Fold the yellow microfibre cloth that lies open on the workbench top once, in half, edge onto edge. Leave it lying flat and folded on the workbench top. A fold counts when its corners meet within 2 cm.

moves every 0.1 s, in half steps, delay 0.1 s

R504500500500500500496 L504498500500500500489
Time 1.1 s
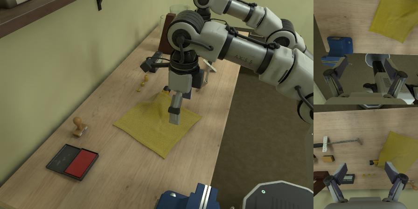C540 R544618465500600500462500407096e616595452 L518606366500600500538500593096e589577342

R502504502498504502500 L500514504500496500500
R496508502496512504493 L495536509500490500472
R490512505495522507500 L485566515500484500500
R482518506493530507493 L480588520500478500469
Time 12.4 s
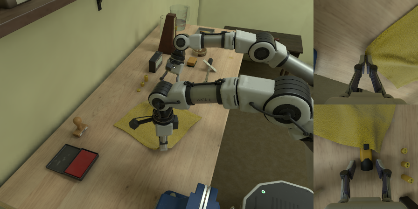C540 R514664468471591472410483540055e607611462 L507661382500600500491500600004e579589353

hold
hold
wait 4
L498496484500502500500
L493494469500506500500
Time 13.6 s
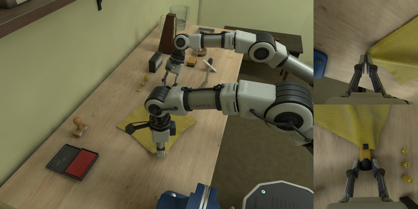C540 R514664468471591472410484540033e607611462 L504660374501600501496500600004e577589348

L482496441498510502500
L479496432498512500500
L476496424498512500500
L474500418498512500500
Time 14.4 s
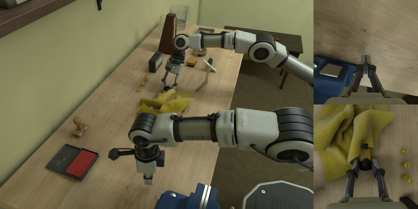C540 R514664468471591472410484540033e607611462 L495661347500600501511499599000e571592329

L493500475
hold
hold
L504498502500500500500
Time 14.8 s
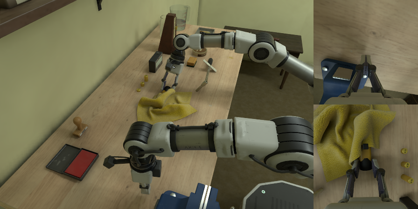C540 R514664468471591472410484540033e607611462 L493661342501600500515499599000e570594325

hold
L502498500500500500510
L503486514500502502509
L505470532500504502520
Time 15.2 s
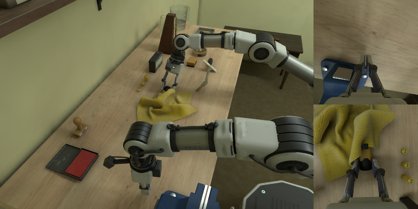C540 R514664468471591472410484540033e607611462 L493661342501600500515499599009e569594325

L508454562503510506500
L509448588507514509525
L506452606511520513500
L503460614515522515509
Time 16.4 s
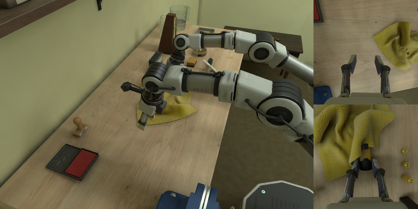C540 R514664468471591472410484540033e607611462 L493645400482595524550488586051e576592355

L506500622514518515500
L506504622514518515500
L508512620512516515500
L507520616512516515500
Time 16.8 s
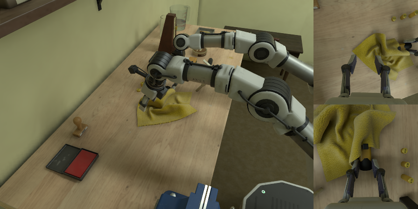C540 R514664468471591472410484540033e607611462 L493645424476592533562488578051e576599367

L508524600511512513500
L506520578509510511500
L505512548
L504506520
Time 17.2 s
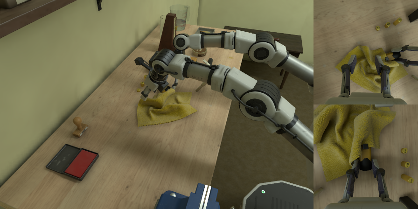C540 R514664469471591472410484540033e607611462 L494649442472588539568489572051e576607376

L502500502502500502500
hold
hold
L504500496
hold
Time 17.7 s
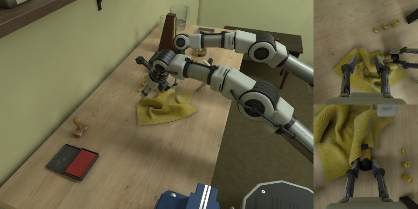C540 R514664469471591472410484540033e607611462 L494650444471587540569489572051e576609378

L502510500
L496524504
L495540507
L492548505
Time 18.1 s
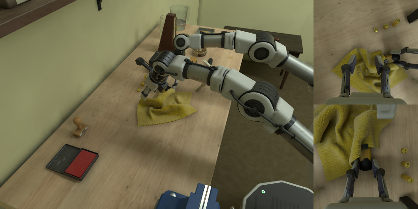C540 R514664469471591472410483540033e607611462 L494652444471587540569489572051e575610378

L494546505
L496544502
L500528502
hold
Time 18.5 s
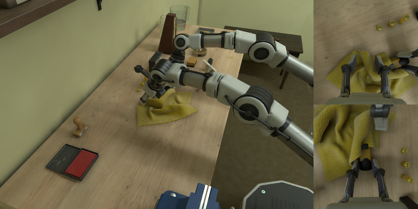C540 R514664469471591472410484540033e607611462 L492661445472587540569489572051e573614379

L504500498
L504498496500500500460
L504500498500500500460
L504500498500500500460
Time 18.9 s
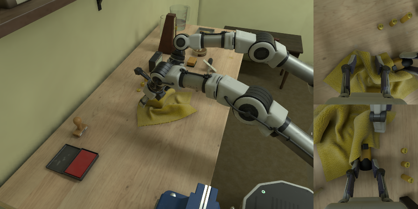C540 R514664469471591472410484540033e607611462 L492663446471587540569489572051e573614379

L504498498500500500490
L504498498500500500494
L504498498500500500495
L504500498500500500495
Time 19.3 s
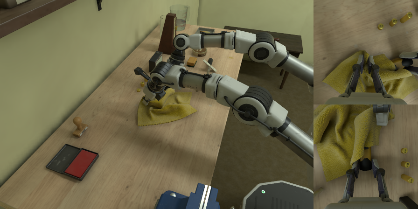C540 R514664469471591472410484540033e607611462 L492663446472587540569489572011e573614379

hold
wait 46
L504498496
hold
L506498495
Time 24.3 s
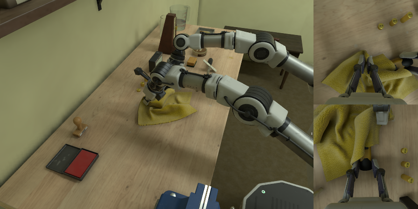C540 R514664469471591472410484540033e607611462 L492663445472587540569489572006e573614379

hold
hold
hold
L502498496
L503498492
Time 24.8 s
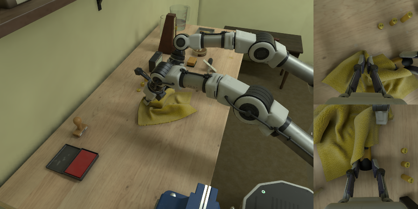C540 R514664469471591472410484540033e607611462 L492663445472587540569489572006e574614379

L503498488
L503496486498500500500
L503496486
L503496486
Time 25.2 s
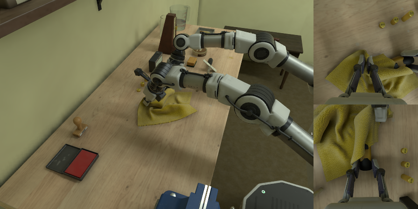C540 R514664469471591472410484540033e607611462 L492662444472587540569489572006e574612379

L503496486
L503496486498500498500
L502496484
L500496484
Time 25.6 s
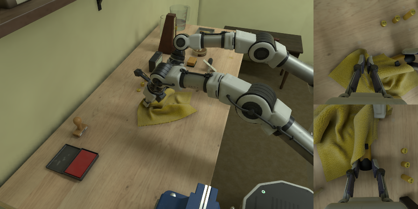C540 R514664468471591472410484540033e607611462 L492662442472588539569490572006e574611378

L500496484498500500500
L500496484
L502496484496500500500
L502496484
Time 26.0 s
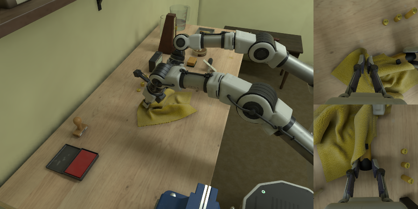C540 R514664468471591471410484539033e606611462 L492661439473588538569490572006e574609376

L500498482
L500498482496500500500
L500496480
L498496480496500500500
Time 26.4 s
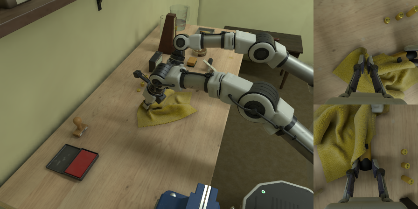C540 R514664468471591471410484539033e606611462 L492661437473589537568490572007e575608376

L498496478
L498498478496500500500
R504498500500500500500 L502500500500500500500
L501500506498500500500
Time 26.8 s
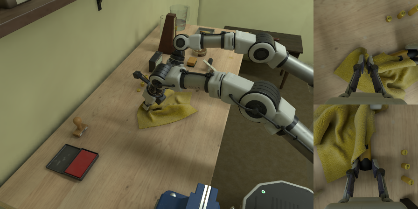C540 R514665467471591471410484539033e606612462 L492661435474589537568490573007e575607375

hold
R504498502
hold
hold
L499500488
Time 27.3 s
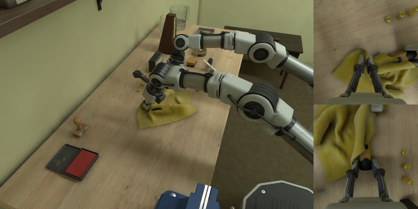C540 R514665467471591470410484539033e606612462 L492661437474589536568490573006e574608375

L500500482496500500500
L500498478
L498498476498500502500
L498498476
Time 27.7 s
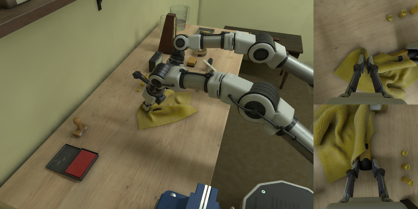C540 R514665467471591470410484539033e606612462 L492661435474590536568491573007e574608375

L498498476
L498498478
L496498478
L498498480
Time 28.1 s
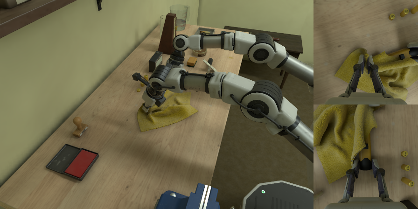C540 R514665467471591470410484540033e606612462 L492661432474589536568491573006e575605373

L503498488
hold
hold
L502500498500500500490
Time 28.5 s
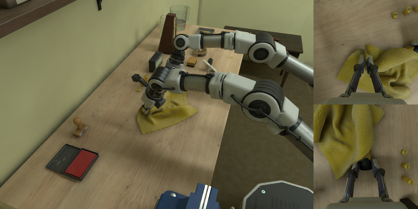C540 R514664468471591471410484539033e606612462 L491661430473590535568492573006e575604372

hold
hold
hold
hold
L504498500500500500539
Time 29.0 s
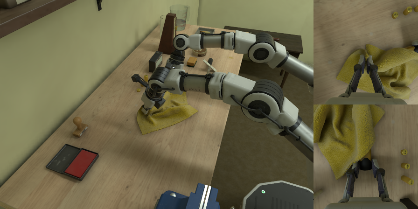C540 R514664468471591471410484539033e606611462 L491661430473590536568491573005e575604372

hold
hold
hold
hold
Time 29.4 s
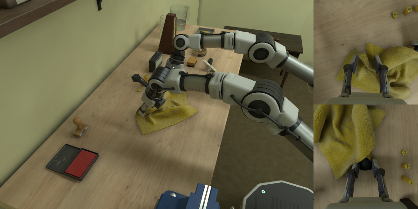C540 R514664468471591471410484539033e606612462 L491661430473590536568491573044e575604372

hold
L504486496500502500507
L505468489500504500500
L516452482496510500521
L533452473490516499500
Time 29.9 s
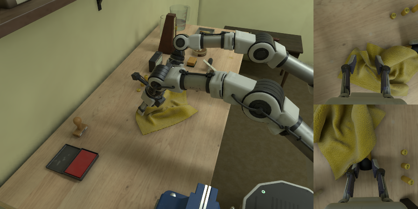C540 R514665468471591470410484539033e606612462 L492657429474590536569491572054e575603371

L547462469484522498514
L555480470482526496500
L560498476479528494504
L564516480479528494500
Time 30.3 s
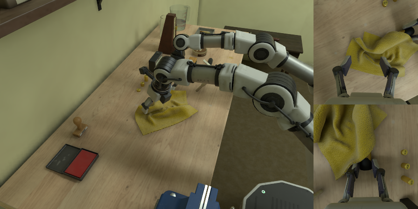C540 R514664467471591471410484539033e606612462 L500651423480593530579497561078e580596369

L559524486481522494500
L547528491485518493500
L532522495
L516512496496506498500
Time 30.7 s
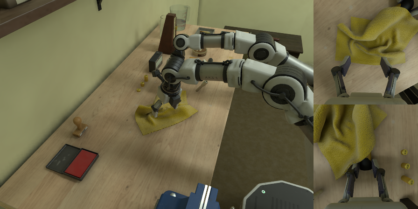C540 R514664468471591471410484539033e606612462 L509655421487597522587500550079e586592371

hold
hold
hold
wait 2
L502498500
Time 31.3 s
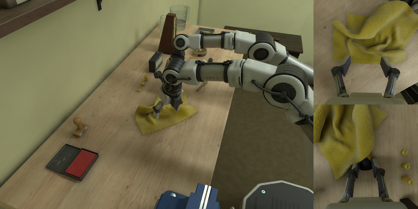C540 R514664468471591471410484539033e606612462 L511657421488597521588501548079e587592372

L500498500
hold
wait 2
L506512495500498500500
L507524493
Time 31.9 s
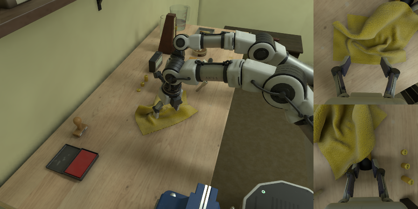C540 R514664468471591471410484539033e606612462 L511657421488597521588500548079e586592372

L507536491498498498500
L507538489
L507538489498498498500
L507532491
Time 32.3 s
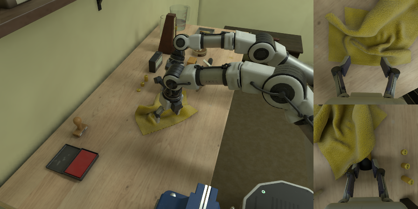C540 R514664468471591471410484539033e606612462 L512662420489597520587500549079e586592372

L506522495
L504512498
L502504500
hold
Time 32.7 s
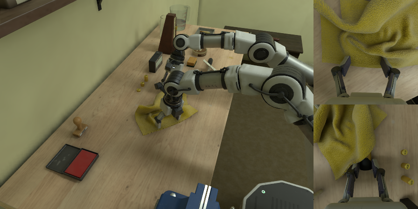C540 R514664468471591471410484539033e606612462 L512668419489598519587500549079e586593372

hold
L505502493
L513502485
L523504470
L532506453
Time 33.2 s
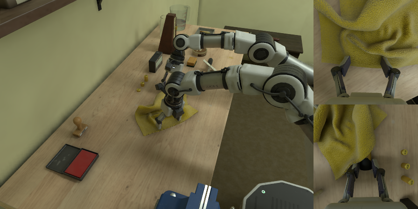C540 R514665468471591470410484539033e606612462 L513668418489598519587500549080e587592372

L537508442
L538510436498500498500
L536512434
L534514432496500496500
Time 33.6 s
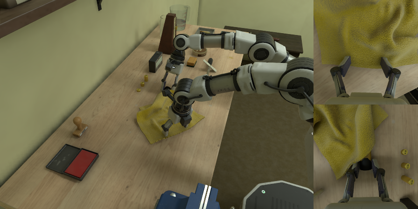C540 R514664468471591471410484539033e606612462 L520669407489597519587500550081e592585367

L531514431494500497500
L533514428494500497500
L527514429494500497500
L519514428491500495500
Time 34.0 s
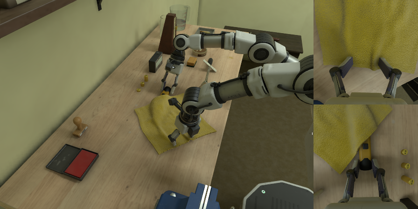C540 R514665468471591470410484539033e606612462 L526669395490598517587500550079e595579360

L503512427489500493500
L489510427491500495500
L477508428492498497500
L475506430492496497500
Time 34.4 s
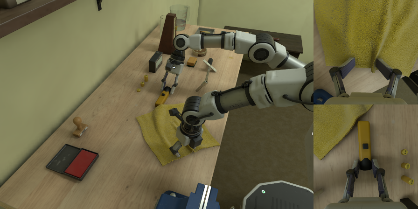C540 R514665468471591471410484539033e606612462 L526670382493599513587499550076e593577350

L471506430492496497500
L469506433494496499500
L463506433494496499500
L460506438494496499500
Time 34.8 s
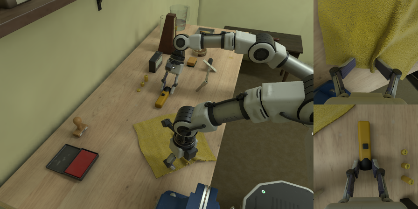C540 R514664468471591471410484539033e606612462 L521670370495599509586499552076e588578339

L459506446
L464504457496496500500
L475504470
hold
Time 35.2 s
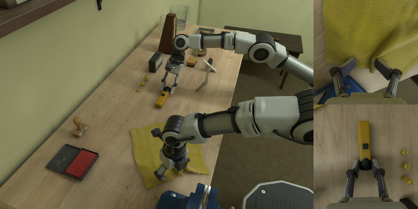C540 R514664467471591471410484539033e606612462 L513671360497600507584499554076e582582331

hold
hold
R504500500500500500521 L500480498
R504496500 L496456498498498500490
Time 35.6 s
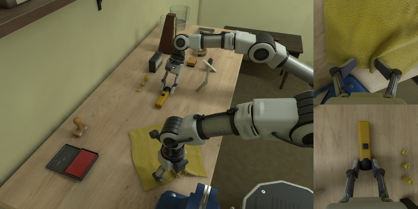C540 R514664467471591471410484539033e606612462 L512671359496600506584500554075e581582330

R506476503 L485434495496492498490
R513452509 L477430494494482497478
R524428518 L469444487493474495500
R526432520 L471466487493474495500
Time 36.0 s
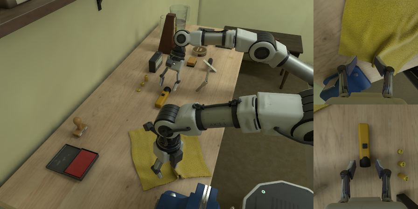C540 R515659468471591471410484539054e607611463 L508659357498600503580500560057e582581331

R519456512 L481486490
R508488503
hold
hold
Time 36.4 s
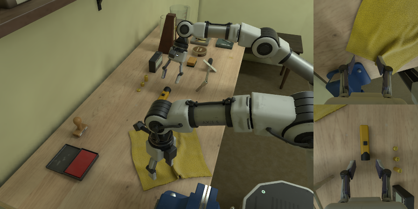C540 R517652471471591471410484539054e609607464 L504656356500600501574500567059e579584332

R521482512502498502503 L491498495500492500491
R537464525504496502506 L479498490500484500482
R554444539504494502500 L466500483500474500500
R560438542506492501504 L460500482498470500495
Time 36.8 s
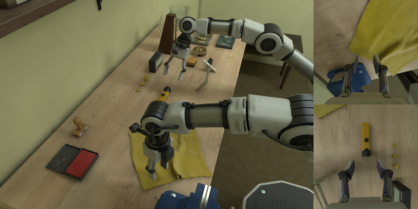C540 R520649473470591472409482538060e612603464 L502656355500600501571500571042e577586332

R565434548506492501500 L458506480498468500500
R563436544508492501500 L460510482498470500500
R552448537506494499500 L468510485500476500500
R539462526504496500500 L477508488500482502500
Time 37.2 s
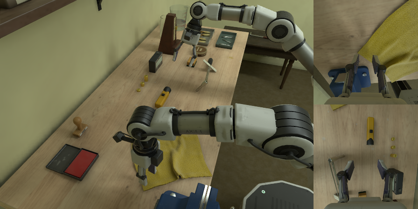C540 R531637481471592474408480533064e621593467 L494657351500600500555500584037e571592332

R521480514 L487504495500490502500
R511492505502498500503
hold
L504498500
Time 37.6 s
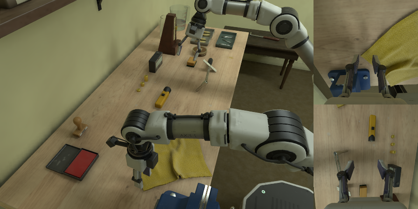C540 R536632485471592475407479530064e625590469 L491659350500600500547500588037e568596332

hold
R504498500500500500503
R504498500500500500503
hold
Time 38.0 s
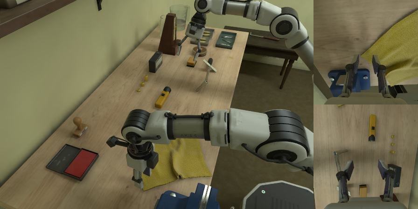C540 R536632485471593475407479530067e625590469 L491659349500600500548500588037e568595332

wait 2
L504500500
L504504500
L506508499500498500500
L506508501
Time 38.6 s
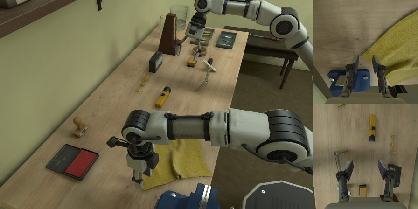C540 R536632485471593475407479530067e625590469 L491659349500600500548500588037e568595332

L506508501500498500500
L506508499500498500500
L506508499
L506508499500498500500
